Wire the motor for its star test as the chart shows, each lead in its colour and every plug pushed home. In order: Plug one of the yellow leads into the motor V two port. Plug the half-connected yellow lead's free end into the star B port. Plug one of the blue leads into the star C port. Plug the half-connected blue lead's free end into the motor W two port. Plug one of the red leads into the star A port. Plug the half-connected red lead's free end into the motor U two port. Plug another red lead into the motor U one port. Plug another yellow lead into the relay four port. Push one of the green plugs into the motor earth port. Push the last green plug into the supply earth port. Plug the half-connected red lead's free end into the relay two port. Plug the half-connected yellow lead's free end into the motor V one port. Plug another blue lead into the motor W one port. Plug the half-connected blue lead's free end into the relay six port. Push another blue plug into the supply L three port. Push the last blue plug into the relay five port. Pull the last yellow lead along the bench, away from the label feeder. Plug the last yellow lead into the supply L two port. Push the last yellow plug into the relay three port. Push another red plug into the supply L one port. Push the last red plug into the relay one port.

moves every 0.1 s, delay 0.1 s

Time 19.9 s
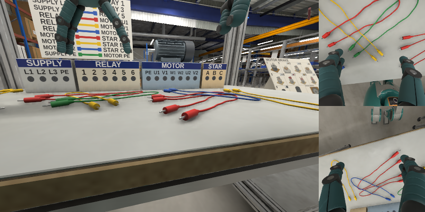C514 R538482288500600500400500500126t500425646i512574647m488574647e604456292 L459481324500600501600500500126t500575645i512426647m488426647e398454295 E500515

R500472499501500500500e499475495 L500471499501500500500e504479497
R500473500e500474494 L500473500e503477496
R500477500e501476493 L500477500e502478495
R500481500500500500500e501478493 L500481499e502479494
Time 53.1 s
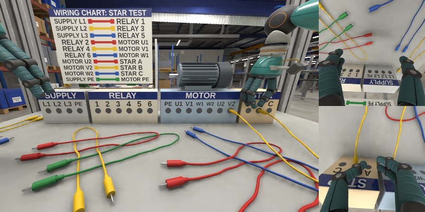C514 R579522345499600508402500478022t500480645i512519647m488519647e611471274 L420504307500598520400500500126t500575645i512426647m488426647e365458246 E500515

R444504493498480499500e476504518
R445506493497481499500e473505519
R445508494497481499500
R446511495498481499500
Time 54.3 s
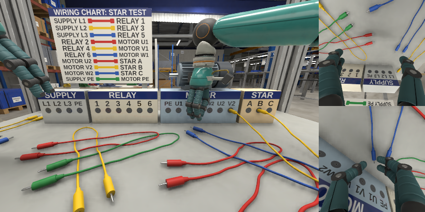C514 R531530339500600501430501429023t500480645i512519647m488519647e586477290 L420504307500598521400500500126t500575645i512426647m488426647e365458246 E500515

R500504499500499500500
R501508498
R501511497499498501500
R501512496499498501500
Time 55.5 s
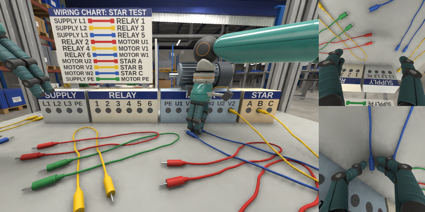C514 R531541337499600500433500426022t500480645i512519646m488519647e587483288 L420504307500598521400500500126t500575645i512426647m488426647e365458246 E500515

Rt500504500i500496500m500496500
Rt500505500m500495500
Rt500505500i500496500m500495500
Rt500505500i500495500m500495500
Rt500505500m500495500
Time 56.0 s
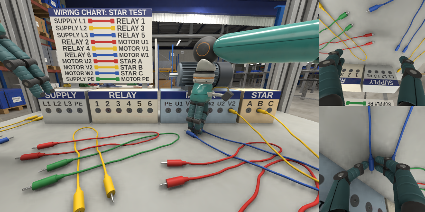C514 R531541337499600500433500426014t500484645i512515646m488515647e587483288 L420504307500598521400500500126t500575645i512426647m488426647e365458246 E500515

Rt500505500i500496500m500495500
Rt500501500i500500501m500499500
Rt500504498i500497499m500497499
Rt500508496i500494497m500494497
Rt500511495i500492497m500492497
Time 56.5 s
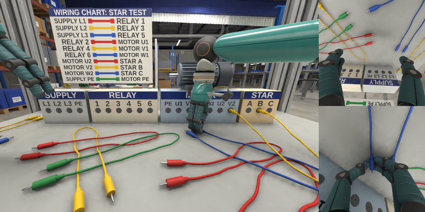C514 R531541337499600500433500426009t500486646i512513647m488513647e587483288 L420504307500598521400500500126t500575645i512426647m488426647e365458246 E500515

Rm500492497
Ri500492497m500492497
hold
hold
R500495500
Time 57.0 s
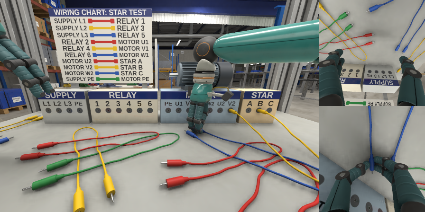C514 R531541337499600500433500426007t500488645i512512646m488512646e587483288 L420504307500598521400500500126t500575645i512426647m488426647e365458246 E500515

R500487500
R500476501e501484502
R501469501
R510469500500503500500
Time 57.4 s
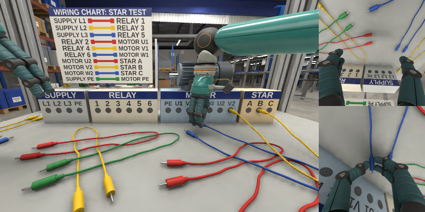C514 R531534338499600500433500426007t500488645i512512646m488512646e587479289 L420504307500598521400500500126t500575645i512426647m488426647e365458246 E500515

R521475501500507500500
R535481502500512501500
R545485503500515501500
R550490504501516501500
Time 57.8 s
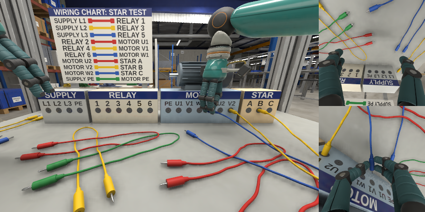C514 R542524338499600501424500435007t500488645i512512646m488512646e593474287 L420504307500598521400500500126t500575645i512426647m488426647e365458246 E500515

R552493504501517501500
R551496504501517500500
R552498504500517500500
R552500505501517500500e521494483
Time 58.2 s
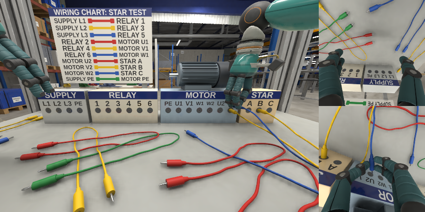C514 R564521340499600502410500456007t500488645i512512646m488512646e605472279 L420504307500598521400500500126t500575645i512426647m488426647e365458246 E500515

R552501505501517500500
R551503504501516500500
R551506505501516500500
R551511505501517500500
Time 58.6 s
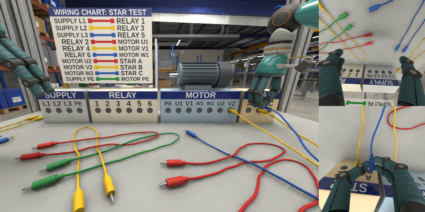C514 R586522342499600504402500479007t500488645i512512646m488512646e614470272 L420504307500598521400500500126t500575645i512426647m488426647e365458246 E500515

R546514505501515500500
R533516503501511500500
R518515502501506499500
R507510501
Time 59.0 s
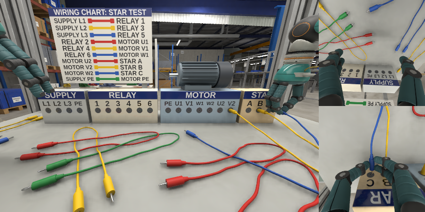C514 R603528344500600505400500499007t500488645i512512646m488512646e617472268 L420504307500598521400500500126t500575645i512426647m488426647e365458246 E500515

hold
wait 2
Rt500512495i500491496m500490496
R499499502500499500500t500513494i500489496m500488495
R498498504500497500500t500514494
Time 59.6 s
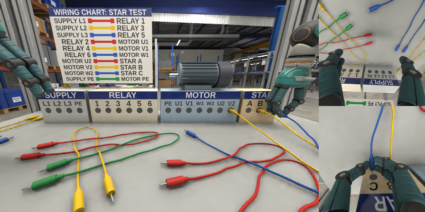C514 R604529344501600505400501500007t500488645i512512646m488512646e617473268 L420504307500598521400500500126t500575645i512426647m488426647e365458246 E500515

R498498505
R499499504
R500500504
R501500504
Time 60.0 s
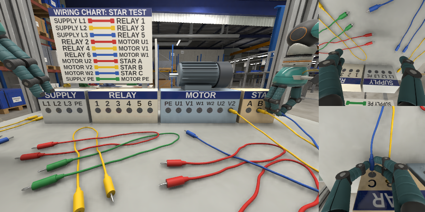C514 R603529346500600505400500497006t500488645i512512646m488512646e616473270 L420504307500598521400500500126t500575645i512426647m488426647e365458246 E500515

R500500504
R500500505
R500500506
R500499506
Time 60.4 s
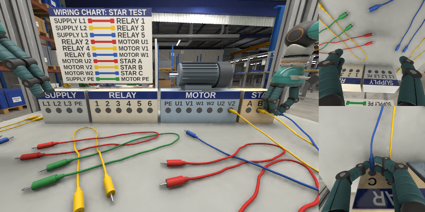C514 R604529347500600505400500497006t500488645i512512646m488512646e614473271 L420504307500598521400500500126t500575645i512426647m488426647e365458246 E500515

hold
hold
R500500502
hold
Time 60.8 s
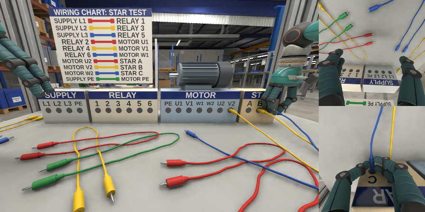C514 R603529349500600505400500497006t500488645i512512646m488512646e613473272 L420504307500598521400500500126t500575645i512426647m488426647e365458246 E500515

Rt500511495i500491496m500491496
R500500500t500504499i500496499m500496499
R500500499t500499500i500501500m500501500
R500502496504500501500t500498500i500502500m500502500
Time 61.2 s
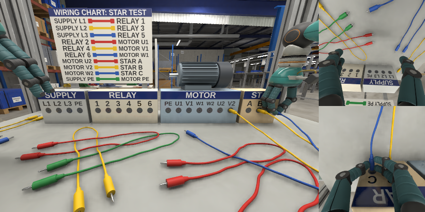C514 R603529349500600505400500497007t500488645i512512646m488512646e613473272 L420504307500598521400500500126t500575645i512426647m488426647e365458246 E500515

R500504493508499501500t500498500i500503500m500503500
R500504493507499501500e516497482
hold
Rt500499500
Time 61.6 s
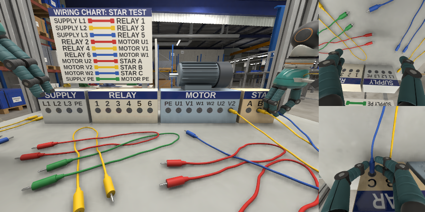C514 R603530347500599513400500496012t500485646i512515647m488515647e619473266 L420504307500598521400500500126t500575645i512426647m488426647e365458246 E500515

hold
Rt500504500i500497500m500496500
R501499500499500500500t500505500i500495500m500495500
R500498501497501499500t500505500m500495500
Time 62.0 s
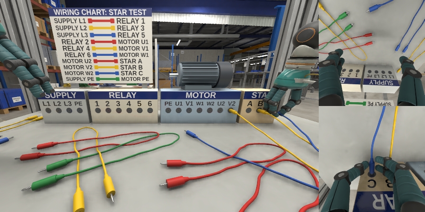C514 R603530346499599513400500496013t500485646i512515647m488515647e619473266 L420504307500598520400500500126t500575645i512426647m488426647e365458246 E500515

Rt500500499i500495500m500499500
Rt500505498i500497499m500495498
R501500500t500515493i500490496m500488495
R501500501500499500500t500525487i500484492m500481491
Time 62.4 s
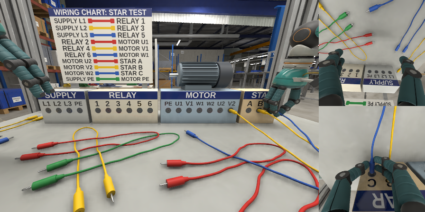C514 R603530347500599511400500497009t500486646i512511647m488513647e618473268 L420504307500598521400500500126t500575645i512426647m488426647e365458246 E500515

R501500503t500527485i500481491m500478490
R500499505i500481490
R500499506
R500500508
